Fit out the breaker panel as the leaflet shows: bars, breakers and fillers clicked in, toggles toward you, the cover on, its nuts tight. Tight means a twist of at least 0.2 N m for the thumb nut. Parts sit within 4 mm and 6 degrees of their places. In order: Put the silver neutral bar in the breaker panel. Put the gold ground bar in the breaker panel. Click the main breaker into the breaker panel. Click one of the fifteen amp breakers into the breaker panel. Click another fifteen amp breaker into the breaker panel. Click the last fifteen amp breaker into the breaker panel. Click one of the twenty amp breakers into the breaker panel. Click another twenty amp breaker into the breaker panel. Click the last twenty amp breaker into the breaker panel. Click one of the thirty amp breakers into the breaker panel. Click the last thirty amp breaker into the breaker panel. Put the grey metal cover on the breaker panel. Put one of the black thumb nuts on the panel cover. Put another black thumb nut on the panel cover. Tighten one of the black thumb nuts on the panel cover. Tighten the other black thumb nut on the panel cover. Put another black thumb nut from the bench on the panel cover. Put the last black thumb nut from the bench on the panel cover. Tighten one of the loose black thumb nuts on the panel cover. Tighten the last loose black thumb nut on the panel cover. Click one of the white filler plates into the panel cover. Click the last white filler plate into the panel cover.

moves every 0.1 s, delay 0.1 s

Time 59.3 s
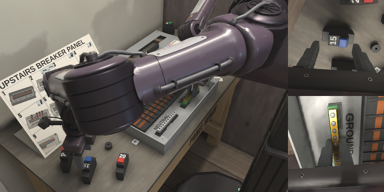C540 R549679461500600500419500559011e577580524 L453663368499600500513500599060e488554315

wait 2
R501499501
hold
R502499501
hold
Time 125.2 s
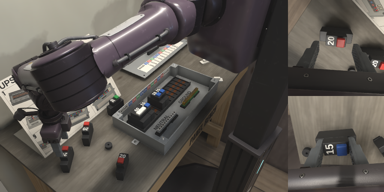C540 R608664551500600500410500543043e660556512 L433664380500600500499500600060e472557329

R458482460500460499500e491502510
R457488458499456499500
R457491459499455500500
R457493459499455500500
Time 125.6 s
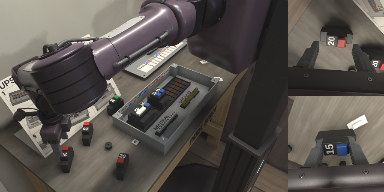C540 R590656533501600500402501482043e654557519 L433664380500600500499500600060e472558329

R455495459500455500500
R454497458500455500500e448500537
R454497457499455501500e440497534
R456496457499455500500e432499529
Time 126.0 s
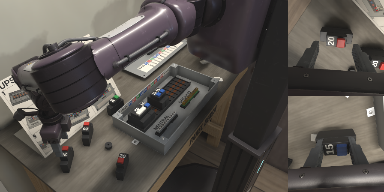C540 R570655515501600501436501423043e631557534 L433664380500600500499500600060e472557329

R457497456500455500500e425502522
R456498457500455500500e421502515
R456499458500455500500e420504504
R456502457499456500500e422504495
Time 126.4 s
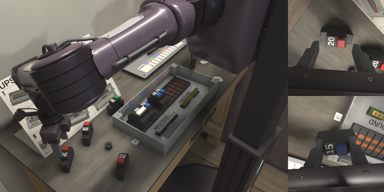C540 R550654496501600501501501400043e597558540 L433664380500600500499500600060e472557329

R458508458499456500500e427506487
R461513462499456501500e436508480
R472518471499461501500
R483521480500468501500
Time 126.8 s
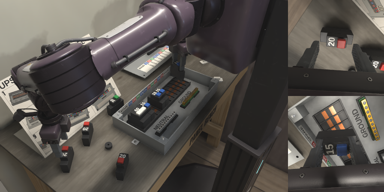C540 R532659479501600501563500422043e569561533 L432664380500600500499500600060e472558329

R494518490500480501500
R500512498500491501500
R503506501500497500500
hold
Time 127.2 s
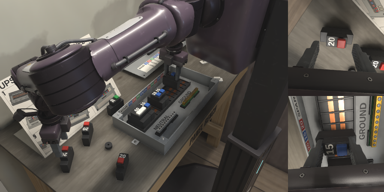C540 R529666475500600501580501440043e565564530 L433664380500600500499500600060e472558329

hold
hold
R503501500
R506503500499500501500
